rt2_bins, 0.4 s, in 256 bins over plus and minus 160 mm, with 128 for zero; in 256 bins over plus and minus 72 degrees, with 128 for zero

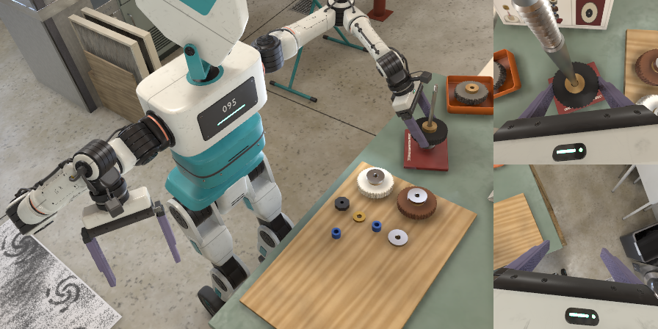R 367 -443 339, 31 -14 -94, -42 -91 0, 128. L 472 476 91, 47 17 -86, 34 -94 0, 102. Camera 982 -548 1166, -57 39 -72, 68 72 -15

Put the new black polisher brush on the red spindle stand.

0 128 128 128 128 128 128 0 127 128 111 128 128 128 68
